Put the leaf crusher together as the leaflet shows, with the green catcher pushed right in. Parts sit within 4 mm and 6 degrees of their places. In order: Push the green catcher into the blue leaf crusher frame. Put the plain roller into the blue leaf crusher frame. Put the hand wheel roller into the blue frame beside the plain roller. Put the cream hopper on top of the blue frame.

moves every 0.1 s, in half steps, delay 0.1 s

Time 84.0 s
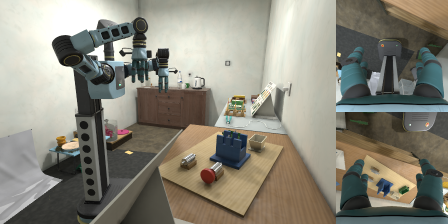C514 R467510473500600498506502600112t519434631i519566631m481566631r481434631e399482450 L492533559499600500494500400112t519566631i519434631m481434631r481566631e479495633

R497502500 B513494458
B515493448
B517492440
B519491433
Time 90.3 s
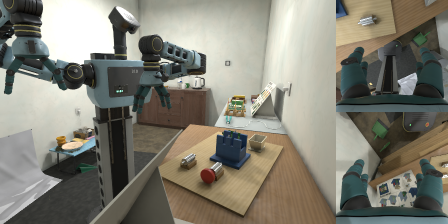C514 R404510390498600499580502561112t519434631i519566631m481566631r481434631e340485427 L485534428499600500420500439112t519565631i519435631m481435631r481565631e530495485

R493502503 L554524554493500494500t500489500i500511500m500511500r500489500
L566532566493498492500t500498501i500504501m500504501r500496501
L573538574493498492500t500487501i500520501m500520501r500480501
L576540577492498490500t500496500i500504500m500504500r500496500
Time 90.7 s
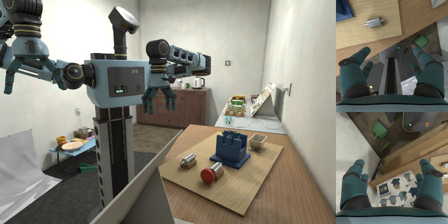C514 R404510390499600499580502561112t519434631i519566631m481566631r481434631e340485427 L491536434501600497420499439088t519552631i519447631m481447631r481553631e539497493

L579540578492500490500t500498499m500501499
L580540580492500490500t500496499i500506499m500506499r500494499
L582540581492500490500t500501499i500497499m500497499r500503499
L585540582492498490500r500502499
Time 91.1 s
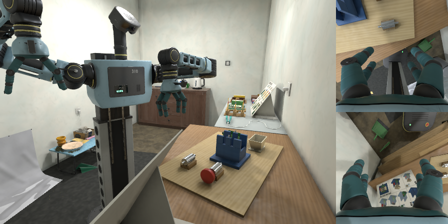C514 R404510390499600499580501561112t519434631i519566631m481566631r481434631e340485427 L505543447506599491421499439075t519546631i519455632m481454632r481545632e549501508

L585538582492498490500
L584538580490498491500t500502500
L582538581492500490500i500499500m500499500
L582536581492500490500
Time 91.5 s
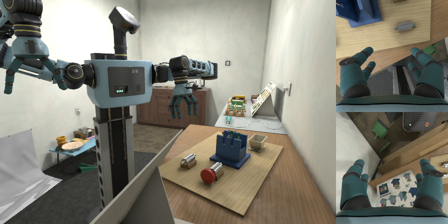C514 R404510390499600499580501561112t519434631i519566631m481566631r481434631e340485427 L517549457510598486421499438077t519547631i519453631m481453631r481547631e555505528

L582536579492498490500
L582534579492498490500
L580532580490498491500
L578534581490498491500
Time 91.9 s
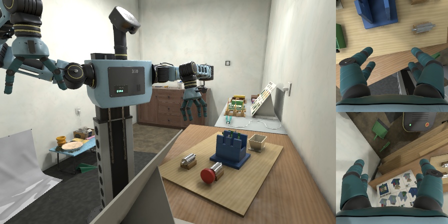C514 R404510390499600499580501561112t519434631i519566631m481566631r481434631e340485427 L533555471515597480422499438079t519548631i519452631m481452631r481547631e554508551

L577536579490498491500
L575538578491500489500
L576538575491500489500
L578538576491498489500e431494590
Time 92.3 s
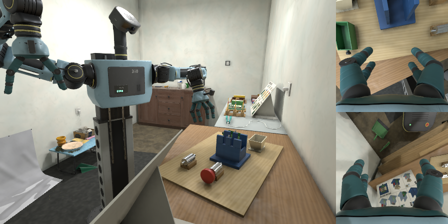C514 R404510391499600499580501561112t519434631i519566631m481566631r481434631e340485427 L545561483519595474422499438079t519548631i519452631m481452631r481547631e545508572

L579538578490498491500
L580536580490498491500
L581536582490498491500
L583534583489498489500e440492548
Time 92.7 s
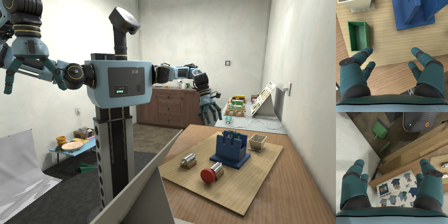C514 R404510390499600499580502561112t519434631i519566631m481566631r481434631e340485427 L557566493524592470422500437079t519548631i519452631m481452631r481547631e534507586

L583534583489498489500
L578530576490498491500
L568528567493498492500
L552522554495500493500
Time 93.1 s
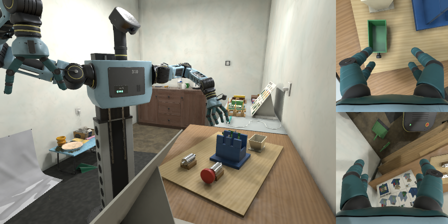C514 R403510390499600499580502561112t519434631i519566631m481566631r481434631e340485427 L572572507528589464423499437079t519548631i519452631m481452631r481547631e524505594

L538516541495500493500
L523508525
hold
hold
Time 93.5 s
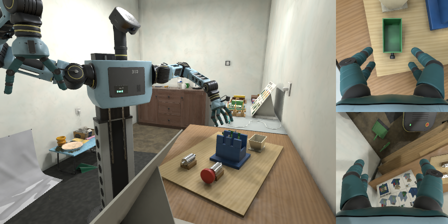C514 R404510390498600499580502561112t519434631i519566631m481566631r481434631e340485427 L579575514531587462422500437079t519548631i519452631m481452631r481547631e521504596

hold
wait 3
L494500500
L491500499e507510497
hold
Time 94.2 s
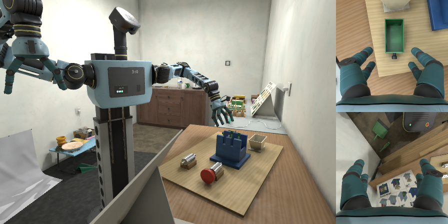C514 R404510390498600499580502561112t519434631i519566631m481566631r481434631e340485427 L580575514532587462423500437079t519548631i519452631m481452631r481547631e520504596

hold
hold
hold
L500508496
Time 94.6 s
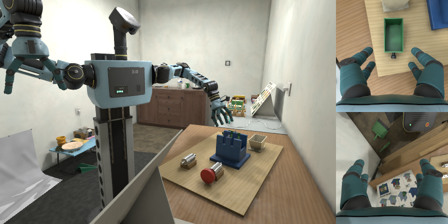C514 R404510390498600499580502561112t519434631i519566631m481566631r481434631e340485427 L579575514531587462423500437079t519548631i519452631m481452631r481547631e520505596

L503516490
L504530483500498500500
L508540477
L511548474
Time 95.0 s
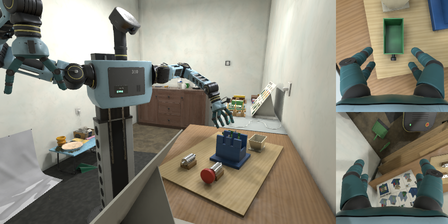C514 R403510390499600499580502561112t519434631i519566631m481566631r481434631e340485427 L580577513532587462423500437079t519548631i519452631m481452631r481547631e522505595

L514552471500498500500
L513550473
L512544476
L508536482
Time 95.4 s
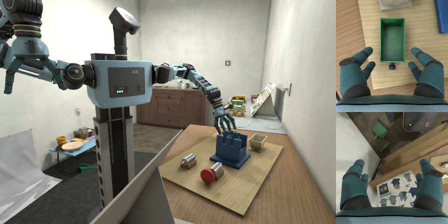C514 R404510390498600499580502561112t519434631i519566631m481566631r481434631e340485427 L583585509531587462423500436079t519548631i519452631m481452631r481547631e529507590

L505526485
hold
hold
hold
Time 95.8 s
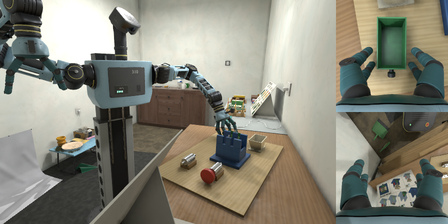C514 R404510390498600499580502561112t519434631i519566631m481566631r481434631e340485427 L584590506532587462424500436079t519548631i519452631m481452631r481547631e533508587

hold
Lt500495500i500505500m500505500r500494500
hold
Lt500495500
Lt500495500i500505500m500505500r500495500
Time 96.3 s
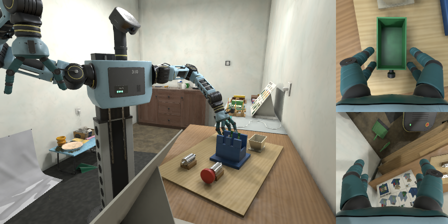C514 R404510390498600499580502561112t519434631i519566631m481566631r481434631e340485427 L584590506532587462424500436073t519544631i519455631m481455631r481544631e533508587

Lt500495500i500505500m500505500r500495500
Lt500495500i500505500m500505500r500495500
Lt500495500i500505500m500505500r500495500
Lt500495500i500505500m500505500r500495500
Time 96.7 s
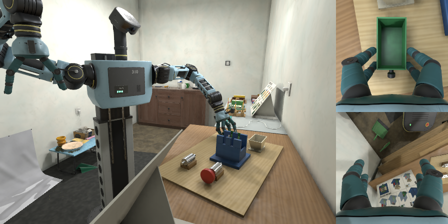C514 R404510390498600499580502561112t519434631i519566631m481566631r481434631e340485427 L584590506532587462424500436061t519538631i519461631m481461631r481538631e533508587

Lt500495500i500505500m500505500r500495500
Lt500499500i500500499m500501500r500499500
Lt500493499i500511499m500511499r500489499
Lt500485497i500523495m500523495r500477495
Lt500479495i500533491m500532491r500469491
hold
Li500531492
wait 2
L494486502
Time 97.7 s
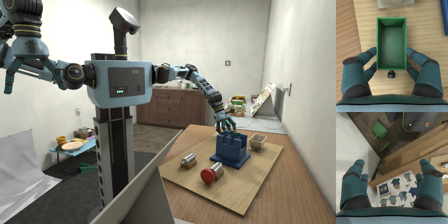C514 R404510390498600499580502561112t519434631i519566631m481566631r481434631e340485427 L584590506532587462424500436053t519533630i519464631m481465631r481534631e533508587

L488472503
L477468503500496500500
L462470498500494500500
L441476487500492500500
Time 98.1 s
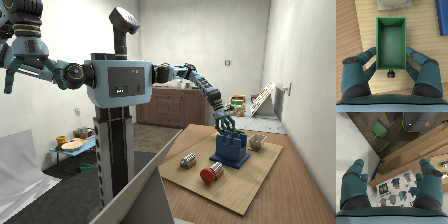C514 R404510390498600499580502561112t519434631i519566631m481566631r481434631e340485427 L583587506532587462424500435053t519533630i519464631m481465631r481534631e531507588

L419482475500492500500
L406488458500492500500
L399490448501490502500
L405492441500492500500
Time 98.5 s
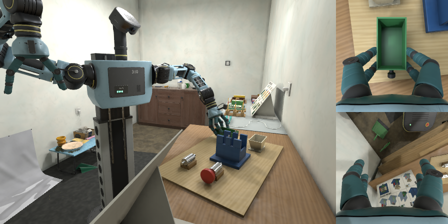C514 R403510390498600499580502561112t519434631i519566631m481566631r481434631e340485427 L571584502534587464427500432053t519533630i519464631m481465631r481534631e530507590

L414496438500492500500
L422498435500492500500
L427500432
L430500429500494500500
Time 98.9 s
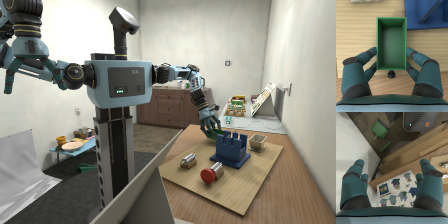C514 R404510390498600499580502561112t519434631i519566631m481566631r481434631e340485427 L558583493535587466431500428053t519533630i519464631m481465631r481534631e536509584

L431502426500494500500
L431502424e563518395
L431504426498496501500
L439504430498496501500
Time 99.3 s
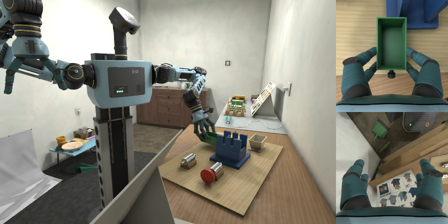C514 R404510390498600499580502561112t519434631i519566631m481566631r481434631e340485427 L548584481536587467433500426053t519533630i519464631m481465631r481534631e546512570

L446508436500496500500
L456506449500496500500e526512414
L463506463
hold
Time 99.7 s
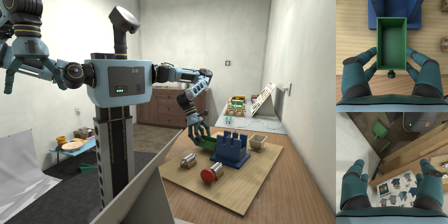C514 R404510390498600499580502561112t519434631i519566631m481566631r481434631e340485427 L540585472537587468435500424053t519533630i519464631m481465631r481534631e553515554

L485502491
hold
hold
hold
L503502501499500498500
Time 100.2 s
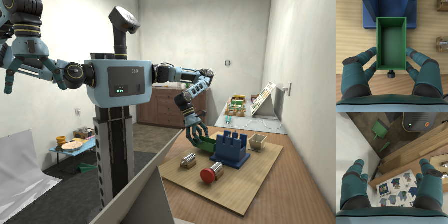C514 R404510390498600499580502561112t519434631i519566631m481566631r481434631e340485427 L538585470537587468435500424053t519533630i519464631m481465631r481534631e554515549

L507506501
L513508499
L516508496499500498500
L520504492
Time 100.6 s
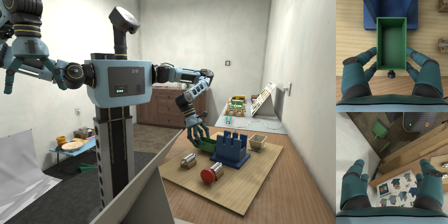C514 R404510390498600499580502561112t519434631i519566631m481566631r481434631e340485427 L540586470537587468435500424053t519533630i519464631m481465631r481534631e554515550

L523502487
L523500482499498498500
L521498478
L521498478
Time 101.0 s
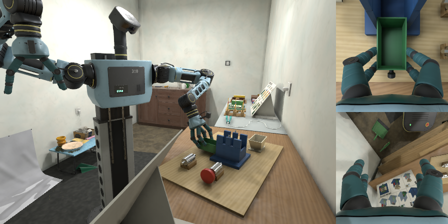C514 R404510390498600499580502561112t519434631i519566631m481566631r481434631e340485427 L543586468538587468435500424053t519533630i519465631m481465631r481534631e554515550

L524498479
L524500479
L523502478
L521502478
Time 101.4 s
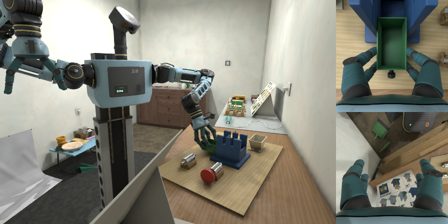C514 R404510390498600499580502561112t519434631i519566631m481566631r481434631e340485427 L548586464538587468435500424053t519533630i519465631m481465631r481534631e554515548

L519502482
L514504486
L509504490
hold
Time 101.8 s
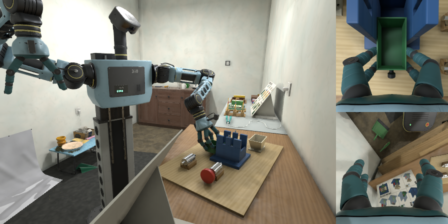C514 R404510390498600499580502561112t519434631i519566631m481566631r481434631e340485427 L551587461538587468435500424052t519533630i519465631m481465631r481534631e554515546

hold
hold
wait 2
L500506496500502500500
L503508492
